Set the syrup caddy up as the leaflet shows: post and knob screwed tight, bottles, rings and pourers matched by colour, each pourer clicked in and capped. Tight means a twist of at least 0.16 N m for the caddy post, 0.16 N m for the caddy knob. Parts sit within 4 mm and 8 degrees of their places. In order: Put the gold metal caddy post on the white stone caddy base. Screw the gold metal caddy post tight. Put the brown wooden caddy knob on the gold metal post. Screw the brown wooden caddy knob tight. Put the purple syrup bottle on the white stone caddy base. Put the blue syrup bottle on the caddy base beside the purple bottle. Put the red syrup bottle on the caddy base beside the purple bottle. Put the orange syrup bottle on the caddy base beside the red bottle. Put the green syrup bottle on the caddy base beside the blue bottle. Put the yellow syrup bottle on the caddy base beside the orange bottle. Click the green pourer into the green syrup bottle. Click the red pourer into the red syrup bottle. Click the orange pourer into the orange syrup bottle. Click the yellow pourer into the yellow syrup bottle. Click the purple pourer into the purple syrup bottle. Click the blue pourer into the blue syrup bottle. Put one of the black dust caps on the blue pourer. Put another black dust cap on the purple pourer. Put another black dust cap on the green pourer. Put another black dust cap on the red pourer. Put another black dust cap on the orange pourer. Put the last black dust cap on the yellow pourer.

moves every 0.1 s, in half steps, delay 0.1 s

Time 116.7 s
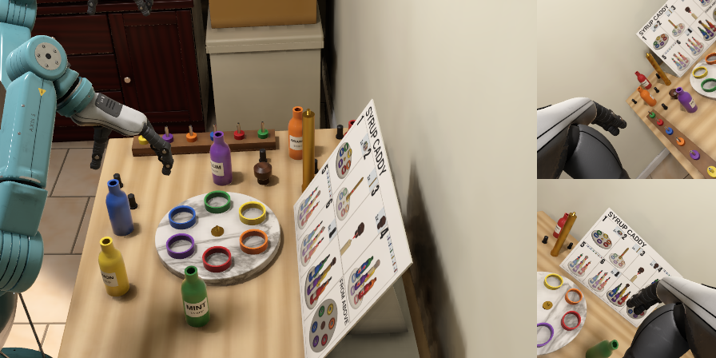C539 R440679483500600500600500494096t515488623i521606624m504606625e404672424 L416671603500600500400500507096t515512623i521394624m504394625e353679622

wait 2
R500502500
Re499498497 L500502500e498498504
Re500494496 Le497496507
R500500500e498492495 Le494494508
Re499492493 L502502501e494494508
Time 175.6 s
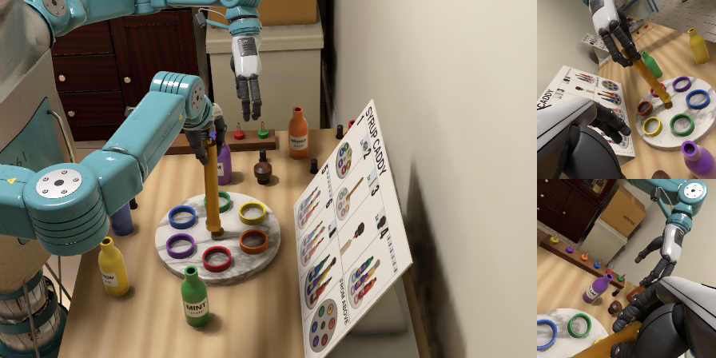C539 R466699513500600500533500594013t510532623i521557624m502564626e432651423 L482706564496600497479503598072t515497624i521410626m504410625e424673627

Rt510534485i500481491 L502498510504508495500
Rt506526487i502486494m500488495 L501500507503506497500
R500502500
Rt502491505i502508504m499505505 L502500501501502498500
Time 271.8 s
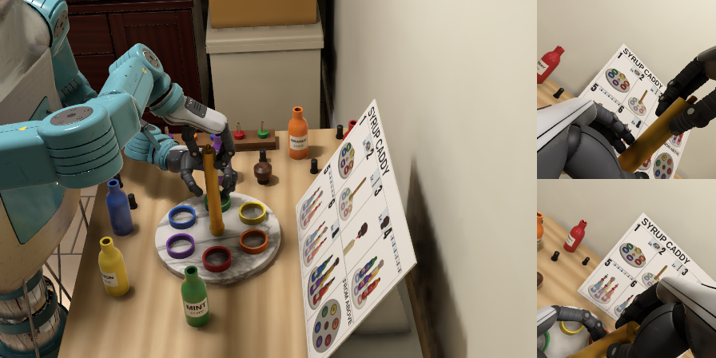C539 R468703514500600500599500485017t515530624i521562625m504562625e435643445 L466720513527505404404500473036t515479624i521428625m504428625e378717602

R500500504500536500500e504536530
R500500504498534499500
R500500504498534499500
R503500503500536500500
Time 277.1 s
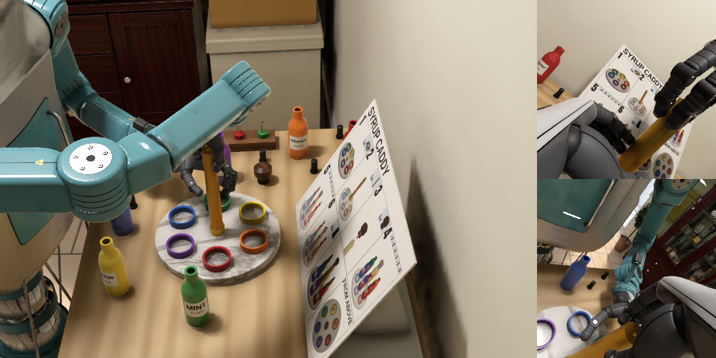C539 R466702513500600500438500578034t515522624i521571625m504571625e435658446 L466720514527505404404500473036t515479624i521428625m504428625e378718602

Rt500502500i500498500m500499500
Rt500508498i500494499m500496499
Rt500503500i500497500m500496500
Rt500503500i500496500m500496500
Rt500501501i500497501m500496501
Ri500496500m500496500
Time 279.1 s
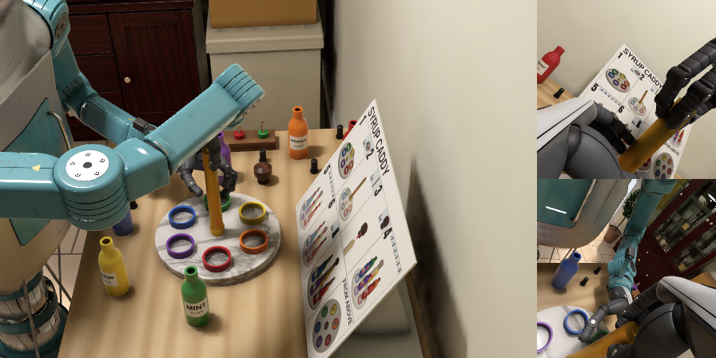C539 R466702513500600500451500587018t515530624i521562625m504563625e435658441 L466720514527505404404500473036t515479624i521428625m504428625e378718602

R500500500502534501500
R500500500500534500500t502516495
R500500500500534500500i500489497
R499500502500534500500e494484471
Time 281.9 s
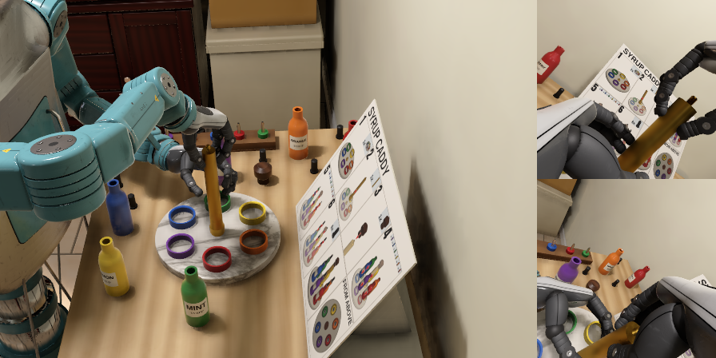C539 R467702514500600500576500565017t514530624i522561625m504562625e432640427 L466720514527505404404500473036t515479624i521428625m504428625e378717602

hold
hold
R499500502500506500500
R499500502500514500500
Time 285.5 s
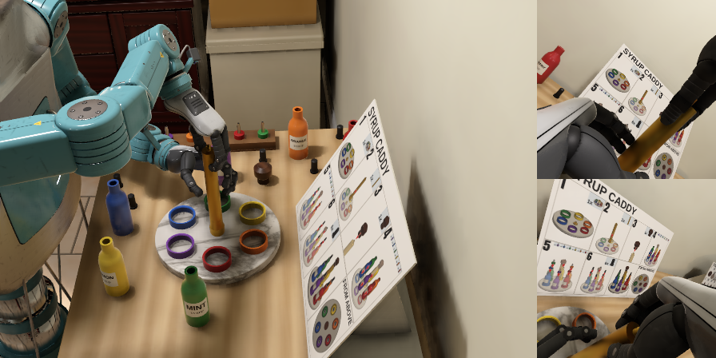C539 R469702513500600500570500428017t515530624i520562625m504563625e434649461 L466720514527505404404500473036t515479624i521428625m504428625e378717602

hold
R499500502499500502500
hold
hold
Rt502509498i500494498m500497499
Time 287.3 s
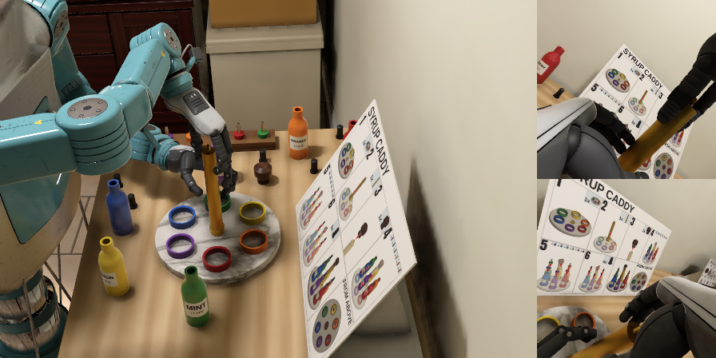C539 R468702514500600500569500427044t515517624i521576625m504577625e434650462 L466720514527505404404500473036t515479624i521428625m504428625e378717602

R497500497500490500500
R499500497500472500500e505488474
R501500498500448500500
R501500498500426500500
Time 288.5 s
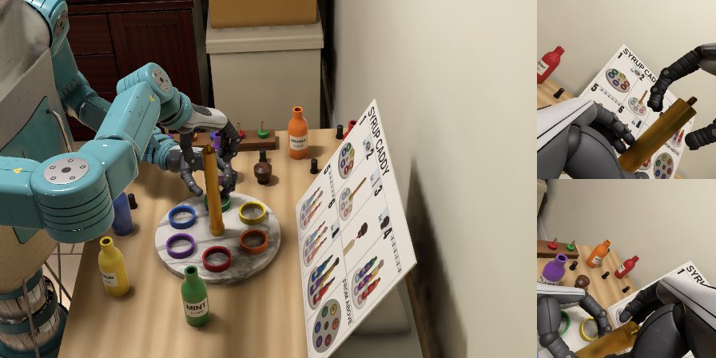C539 R467702514500600499580500560044t515517624i521576625m504577625e433650428 L466720514527505404404500473036t515479624i521428625m504428625e378717602

R502500501501410503500
R501500503502412501500
R502500501501410498500
R501500498500408500500
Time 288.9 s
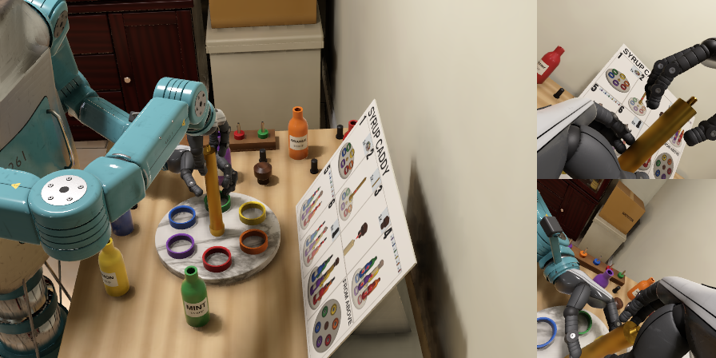C539 R467702514500600500527500596044t515517624i521576625m504577625e432654424 L466720514527505404404500473036t515479624i521428625m504428625e378717602

R500500500500408500500e513518559
R500500500500406500500e514500575
R500500500500414500500
R499500502500434500500
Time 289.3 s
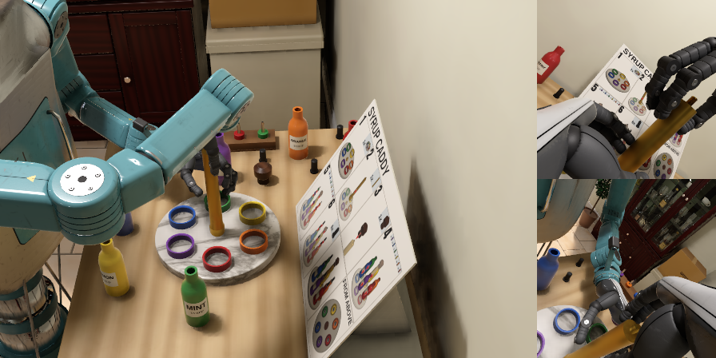C539 R467702513500600500455500589044t515517624i521576625m504577625e435659440 L466720514527505404404500473036t515479624i521428625m504428625e378718602

R497500501500456500500t501506500i500495500m500495500
R496500498
R497502497498494499500i500495500m500495500
Rt500504500m500499500e500492496
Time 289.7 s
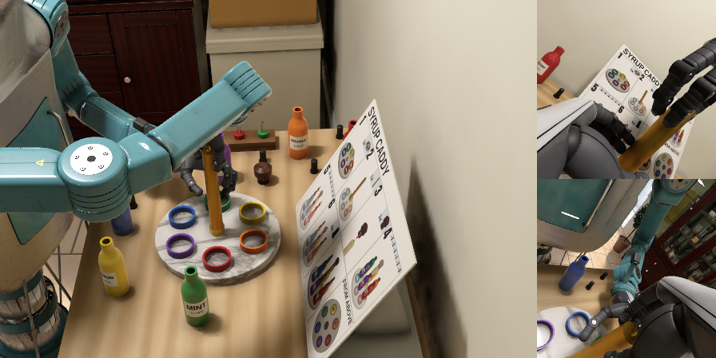C539 R466702513500600501438499579035t515522624i521572625m504573625e435658447 L466720514527505404404500473036t515479624i521428625m504428625e378718602

Rt499500500m500498500
Rt500503499i500497499
Rt500499500i501500500
Rt500501500i500498500m500498500
Rt500503501i500497501m500495500
Ri500496500m500495500
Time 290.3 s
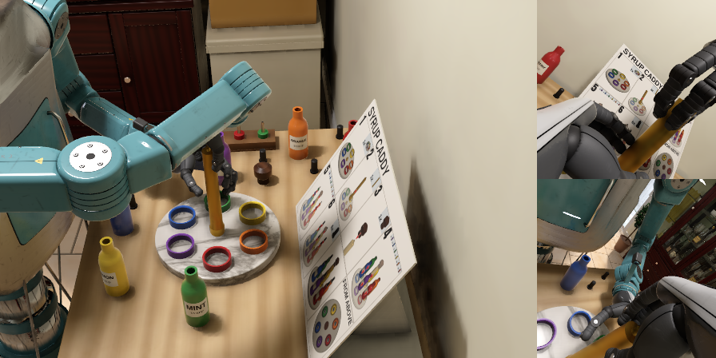C539 R466703513500600500438500579030t515524624i521569625m504570625e435657446 L466720514527505404404500473036t515479624i521428625m504428625e378718602

Rt500504500i500495500m500495500
Rt500505500i500494500m500495500
Rt500505500i500495500m500495500
Rt500500499i500499500m500495500
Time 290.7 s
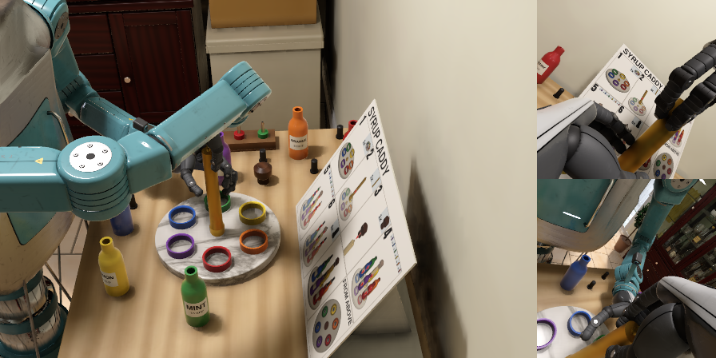C539 R466703513500600500438500579021t515528625i521564626m504564625e435657446 L466720514527505404404500473036t515479624i521428625m504428625e378718602

Rt500504499i500496499m500499499
R500500500t501512496i500492497m501497498
Rt501516496i499490497m501496498
hold
Rt501515496i499490497
Rm500495498
Rt501515496
hold
Rt501516495i500489496
R500500500501504498500t501517495
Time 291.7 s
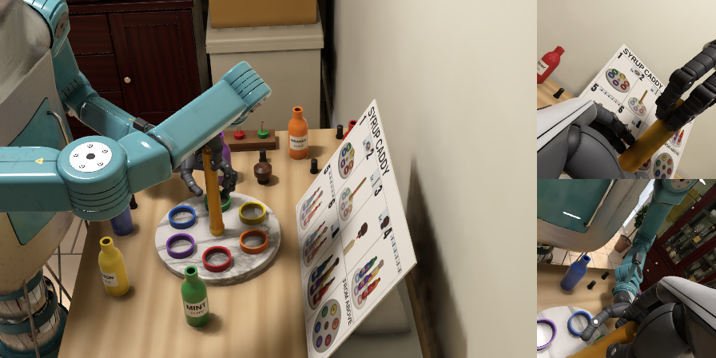C539 R466703513500600500438500579018t515529624i521562626m504562625e435657446 L466720514527505404404500473036t515479624i521428625m504428625e378718602

R500498500500510500500
R498498499500518500500e499492478
R499500502500526500500t502518495m500494498
R499498502500532500500
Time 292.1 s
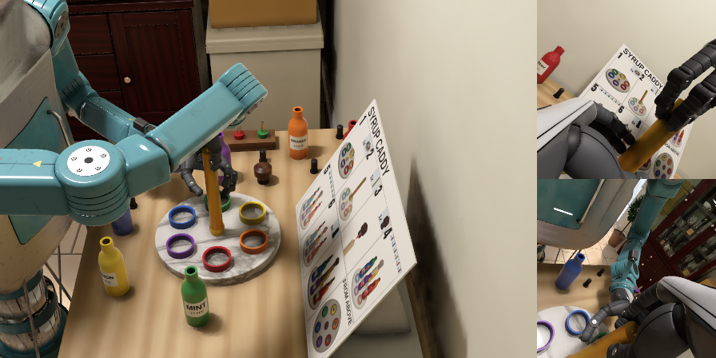C539 R466703513500600500448500586017t514529624i522561625m504562625e435657442 L466720514527505404404500473036t515479624i521428625m504428625e378717602

R500498500500534500500
R500498500500536500500
R499498502502536501500
R499498502502534501500e495488467
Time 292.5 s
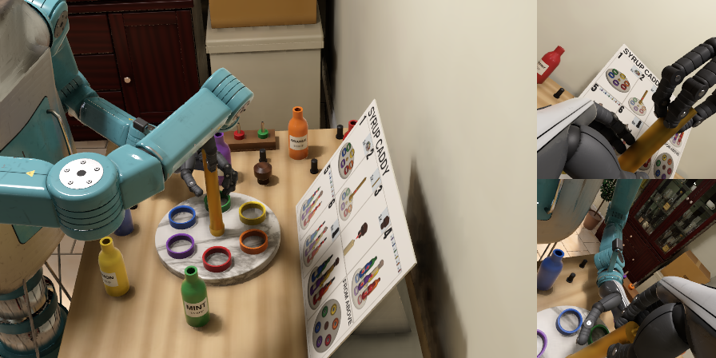C539 R466703513500600499469501595017t514530624i522561625m504562625e435657436 L466720514527505404404500473036t515479624i521428625m504428625e378717602

R499500502500534500500
R499500502500534500500
R499500502500534500500
R499500502500530500500t504519494i498489496m501494497
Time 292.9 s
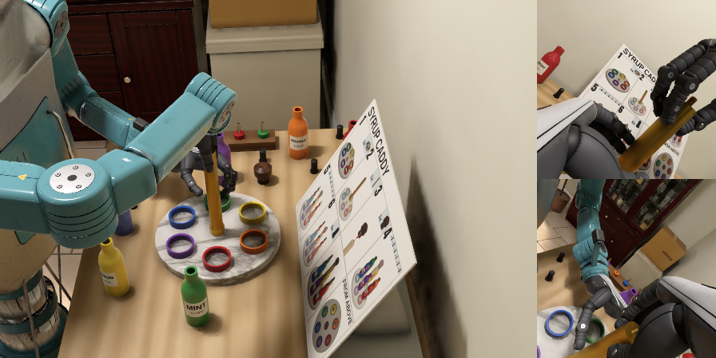C539 R466703513500600500494500600017t514530624i522561625m504562625e434654430 L466720514527505404404500473036t515479624i521428625m504428625e378717602

R499498502500524500500
R500498500502516501500t505520493i499488496
hold
hold
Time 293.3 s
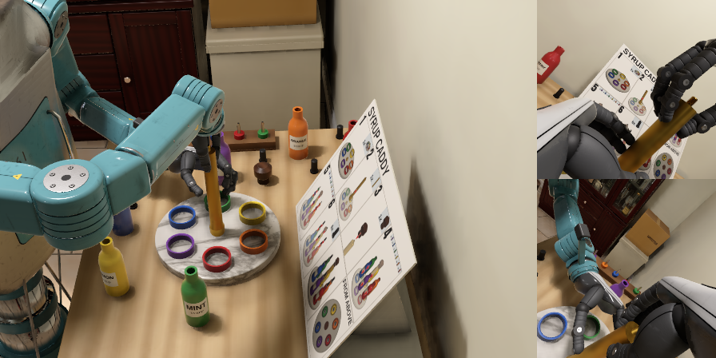C539 R466703514500600500509500600017t515530624i521562625m504562625e433652426 L466720514527505404404500473036t515479624i521428625m504428625e378717602

R499498502
hold
R499498502500502500500
R499498502500508500500
R499498502498514499500
R499498502498522499500e497476492
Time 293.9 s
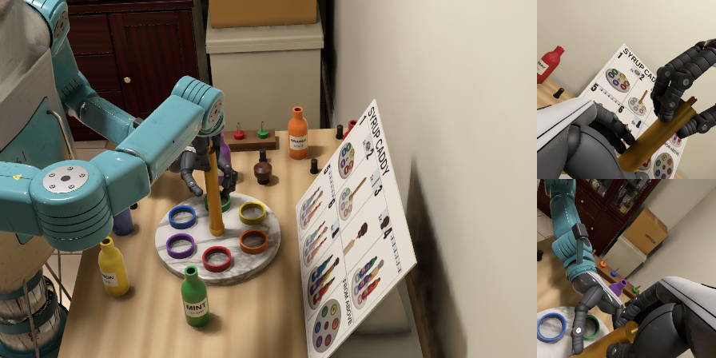C539 R467703514500600500512500599017t515530624i522561625m504562625e433652426 L466720514527505404404500473036t515479624i521428625m504428625e378717602

R499498502501530498500
R499498502501534498500
R499498502500534500500
R499498502500534500500e497466503
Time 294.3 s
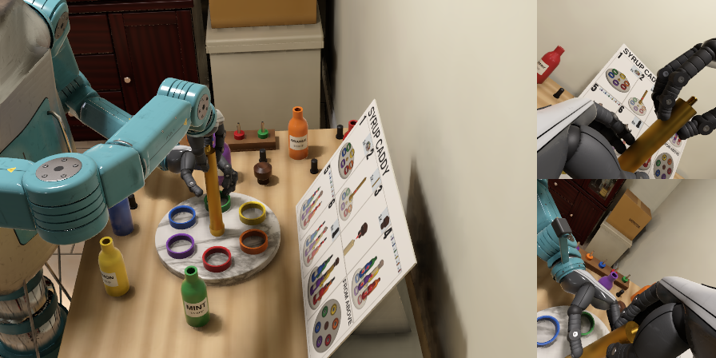C539 R467703514501600500531500595017t515530624i522561625m504562625e432647424 L466720514527505404404500473036t515479624i521428625m504428625e378718602

R498498504500534500500
R498498504500534500500
R498498504500536500500
R499498502500536500500
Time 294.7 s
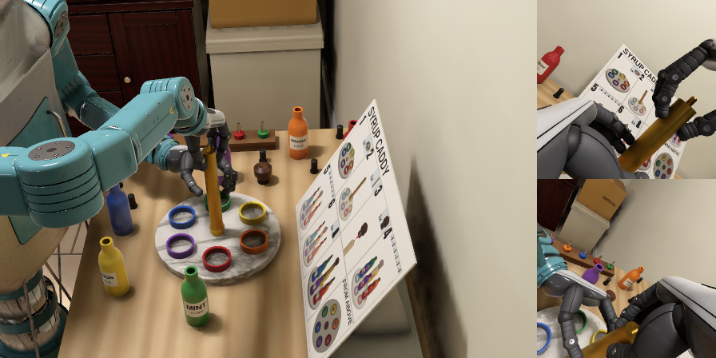C539 R467703514500600500554500584017t515530624i522561625m504562625e431640425 L466720514527505404404500473036t515479624i521428625m504428625e378717602

R499498502500534500500
R500498504500528500500e500486513
R500498504500520500500
R501498503500512500500
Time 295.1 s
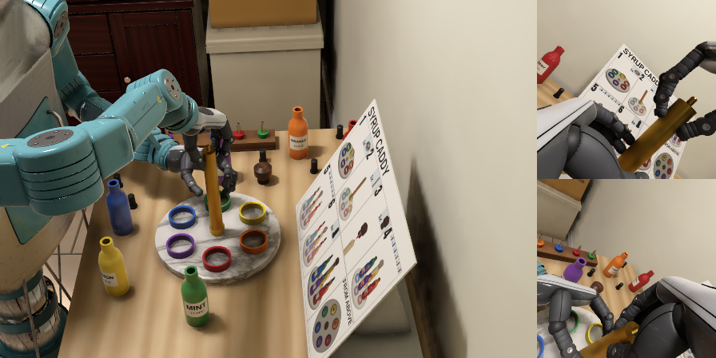C539 R467703514500600500572500569017t515530624i522561625m504562625e431637428 L466720514527505404404500473036t515479624i521428625m504428625e378717602

hold
hold
R499498502500506500500
R499498502500514500500
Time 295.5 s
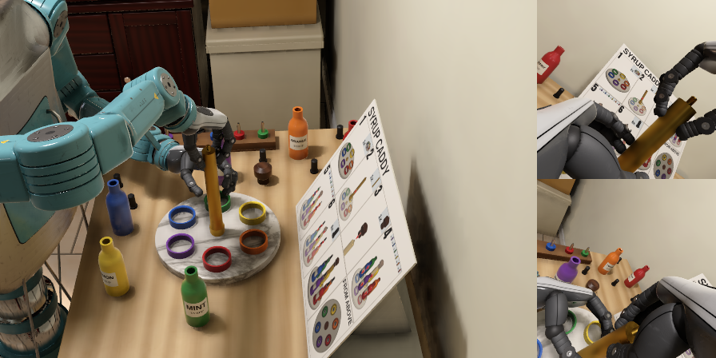C539 R467703514500600500576500565017t515530624i522561625m504562625e432637428 L466720514527505404404500473036t515479624i521428625m504428625e378717602

R501498503500524500500
R501498503500532500500
R500498504500534500500
R500498504500534500500e503488528
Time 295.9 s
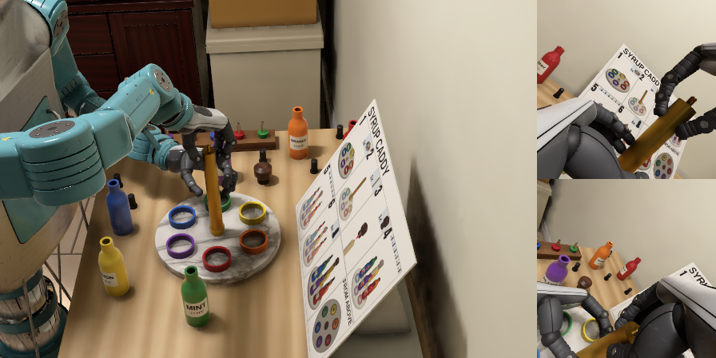C539 R467703514500600500585500552017t515530624i522561625m504562625e432637430 L466720514527505404404500473036t515479624i521428625m504428625e378717602

R501498503500534500500t506520493m500493497
R501498503498534499500
R498496504498536499500
R498496504500536500500e505508527
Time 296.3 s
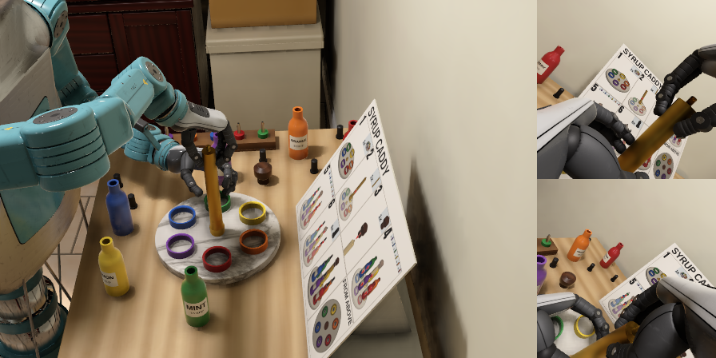C539 R468703514500600500596500529017t516530624i522561625m504562625e433635436 L466720514527505404404500473036t515479624i521428625m504428625e378717602

R500498504500534500500e508524526
R501498503500534500500e509532524
R500498504500528500500t503519494e506528520
R501498503500520500500
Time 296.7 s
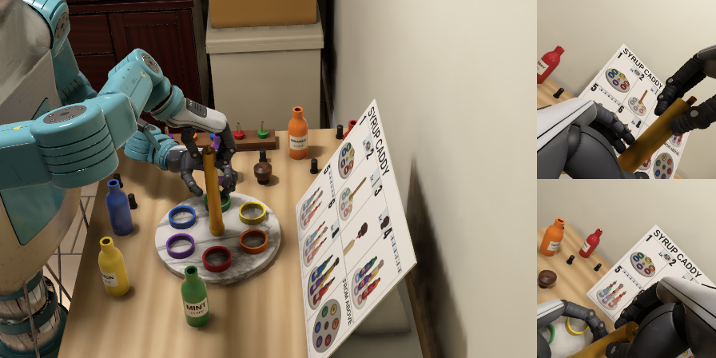C539 R468703514500600500600500504016t517530624i522561625m504562625e434639441 L466720513527505404404500473036t515479624i521428625m504428625e378718602

hold
R501498503498504499500
hold
hold
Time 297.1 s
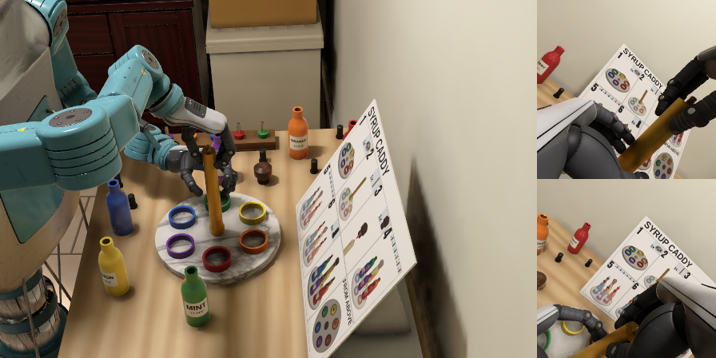C539 R468703514500600500600500495016t516530624i522561625m504562625e434641443 L466720514527505404404500473036t515479624i521428625m504428625e377717601

R501498503500506500500e503514503
R501498503500514500500
R501498503499524502500
R501498503499532502500
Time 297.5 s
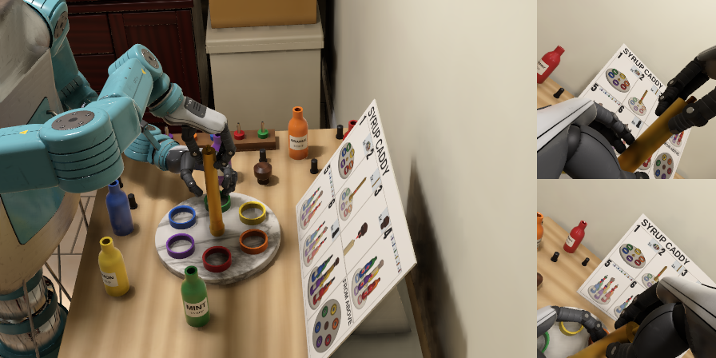C539 R468703514500600500599500490016t516530624i522561625m504562625e435642444 L466720514527505404404500473036t515479624i521428625m504428625e378718602

R501498503500534500500
R501498503500534500500
R501498503500536500500
R501498503500536500500
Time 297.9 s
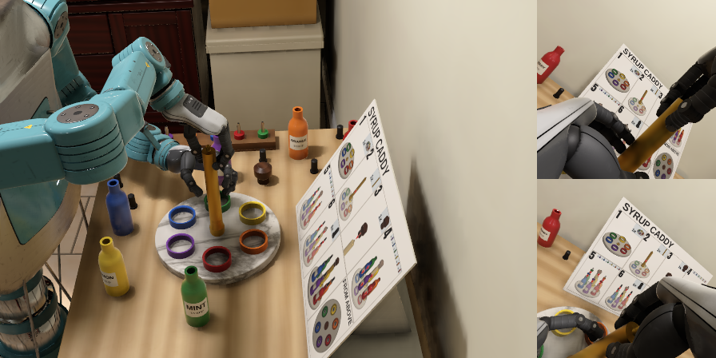C539 R468703514500600500594500467016t516530624i522561625m504562625e435644450 L466720513527505404404500473036t515479624i521428625m504428625e378717602

R501498503500534500500
R501498503499534502500
R501498503499536502500
R501498503500534500500
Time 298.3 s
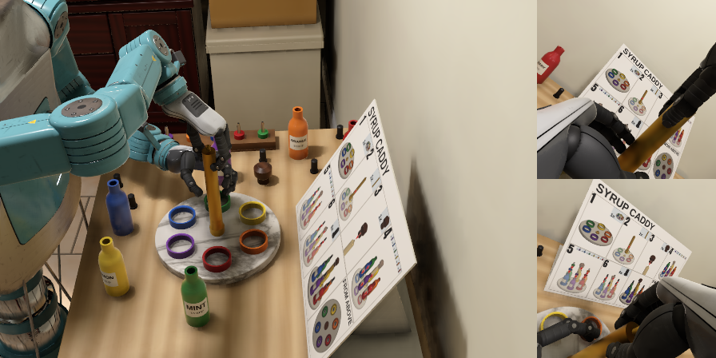C539 R468703513500600500583500444016t516530624i522561625m504562625e435645456 L466720514527505404404500473036t515479624i521428625m504428625e378717602

R501498503500528500500
R501498503500520500500
hold
R501498503499504502500
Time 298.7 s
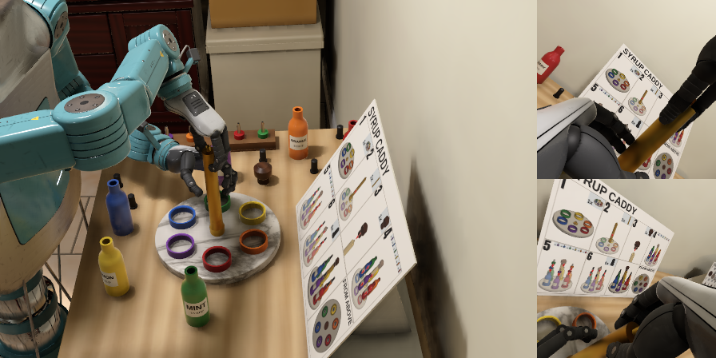C539 R469703513500600500570500428016t516530624i522561625m504562625e434647461 L466720514527505404404500473036t515479624i521428625m504428625e378717602

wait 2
Rt502514496i499491497m500494498
Rt501505499i499497499m500498499
Rt500499500i500501500m500501500
Ri500501500m500501500
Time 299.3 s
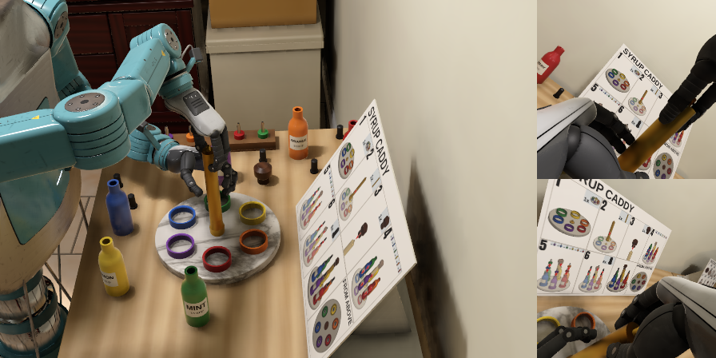C539 R469703513500600500569500427018t515530624i521562625m503563625e434647462 L466720514527505404404500473036t515479624i521428625m504428625e378717602

Rt500498500i500502500m500502500
Rt500498500i500502500m500502500
Rt500494500i500507500m501505499
Rt500489500i500511500m501512499
Ri500511500m501510500
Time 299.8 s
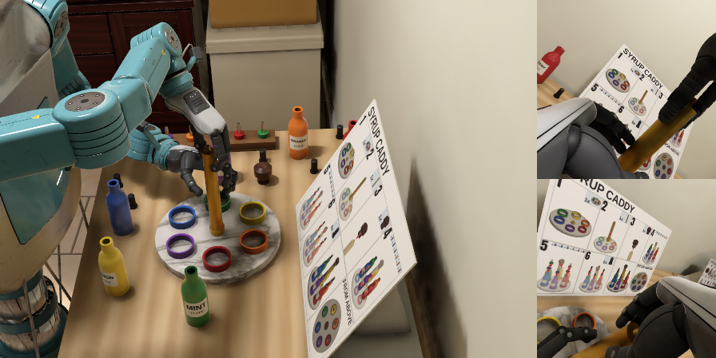C539 R469702514500600500569500427027t515525624i522567625m504568625e434647462 L466720514527505404404500473036t515479624i521428625m504428625e378717602

Rm500506500
hold
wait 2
R499500497
R496500494500496500500i499500500
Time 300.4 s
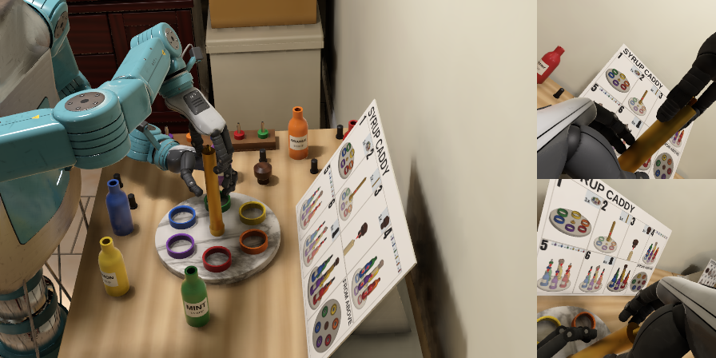C539 R469702514499600500569500427044t515517624i522576625m504576625e434647462 L466720514527505404404500473036t515479624i521428625m504428625e378717602

R497500497500482500500
R498500499500462500500
R500500500500436500500
R501500498500418500500e508504425
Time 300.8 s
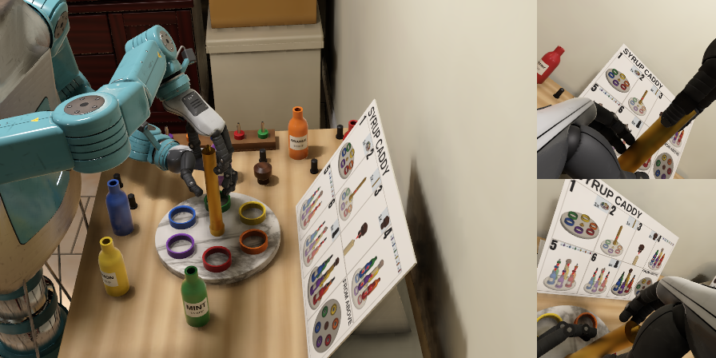C539 R468702513500600500578500438044t515517624i521577625m504576625e434646458 L466720514527505404404500473036t515479624i521428625m504428625e378717602

R501500498500410500500e505526414
R500500500500408500500
R500498500502408501500
R498502499502408501500
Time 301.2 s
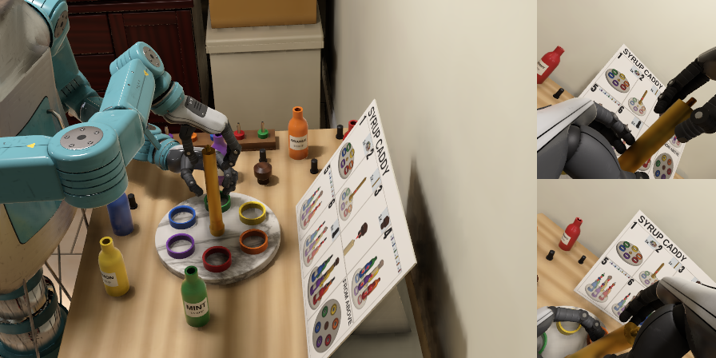C539 R468702514500600499600500496044t515517624i521577625m504576625e435649441 L466720514527505404404500473036t515479624i521428625m504428625e378717602

R500500500502408501500
R500500500500408500500
R500500500500408500500
R502500501502410501500
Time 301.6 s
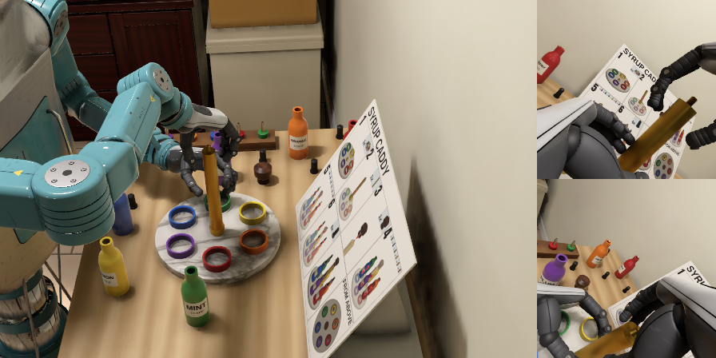C539 R467702514501600499575500566044t515517624i521577625m504576625e432652425 L466720514527505404404500473036t515479624i521428625m504428625e378717602

R503500499501412503500
R503500499501412503500
R502500501502410501500
R502500501500406500500e512522550
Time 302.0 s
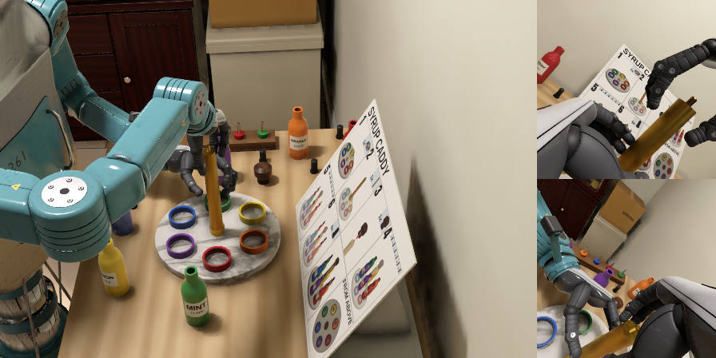C539 R467702514500600499527501596044t515517624i521576625m504576625e432656425 L466720514527505404404500473036t515479624i521428625m504428625e378717602

R500500500500406500500
R499500502501408498500e513492581
R499500502501424498500
R500498500500444500500t500502500i500498500m500498500
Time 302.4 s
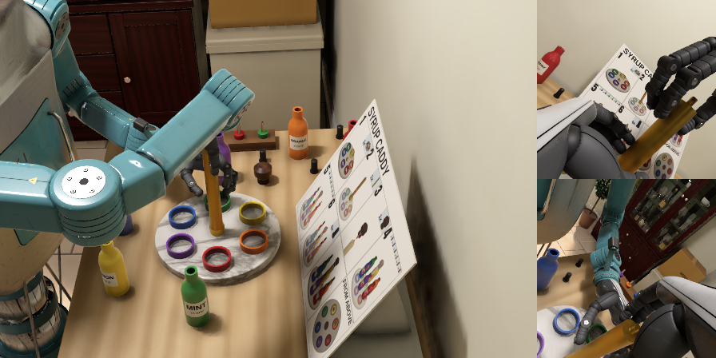C539 R467703513500600500461500592044t515517624i521576625m504576625e435659438 L466720514527505404404500473036t515479624i521428625m504428625e378718602

R496502498500468500500t500505500i500495500m500496500
R497502497498488499500i500495500m500496500
R497500497t500504500i500496500m500496500
Rm500499500
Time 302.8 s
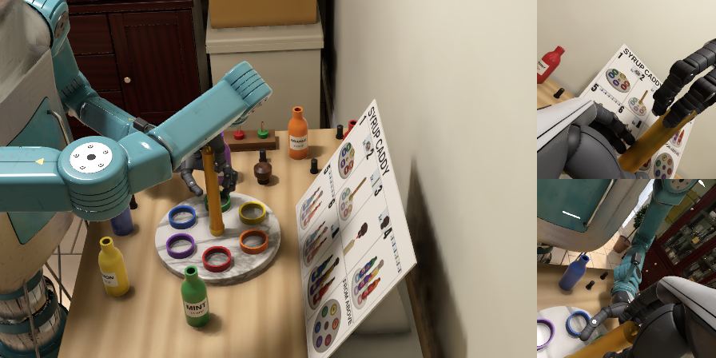C539 R466702513500600501438499578037t515521624i521572625m504573625e435658447 L466720514527505404404500473036t515479624i521428625m504428625e378717602

Rt500508499i500495499m500498500
Rt500499500i500499500m500501500
Rt500505499i500496499m500498500
Rt500502500i500497500m500496500
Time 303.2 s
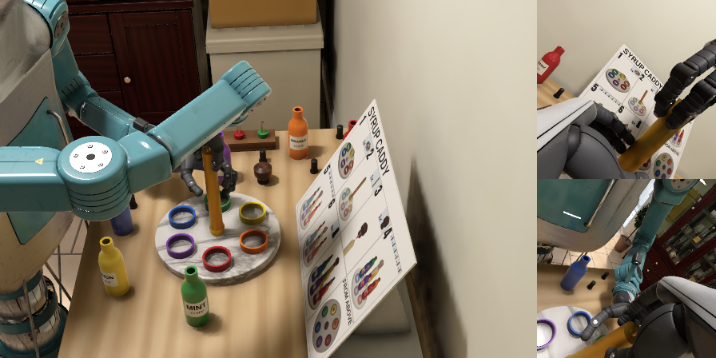C539 R466702513500600500438500578030t516525624i521569625m504571625e435658447 L466720514527505404404500473036t515479624i521428625m504428625e378717602

Ri500496500
Rt499502501m500496501
Rt499502500i500497500m500496500
Rt500503500i500496500m500495500
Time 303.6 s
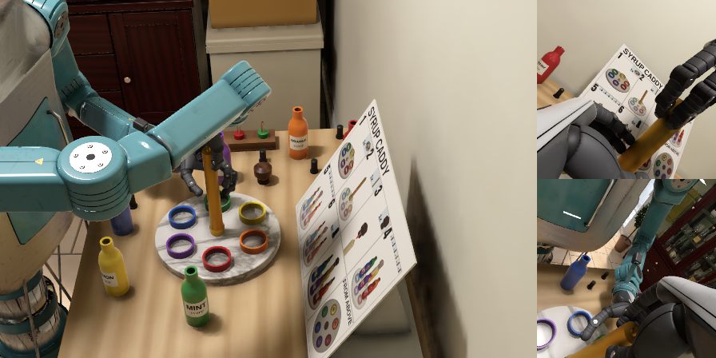C539 R466702513500600500438500579023t515527624i521565625m504567626e435658447 L466720514527505404404500473036t515479624i521428625m504428625e378717602

Rt500499500m500494500
Ri500501500m500495500
Rt500502500i500499500m500499500
Rt501511498i500494499m500499499
Rt501512497i500492498m500497498
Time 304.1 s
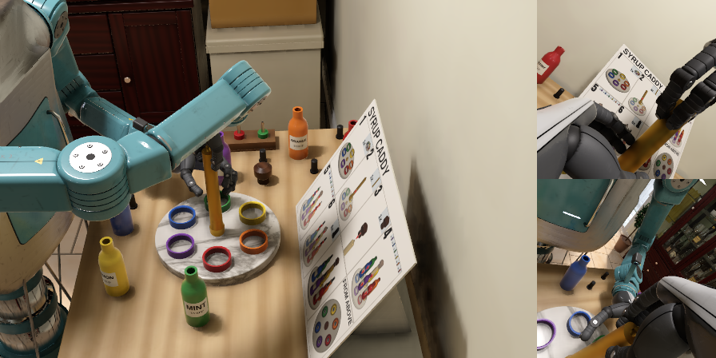C539 R466702513500600500438500579021t515527624i521564625m504562626e435658447 L466720514527505404404500473036t515479624i521428625m504428625e378717602

Rt501512497i500492498m500496498
Rt501512497i500491497m500495498
R500500500500506500500t501514496i499490497m500494498e501494489
R500500500500514500500
R500500500500524500500t501515496i499490497
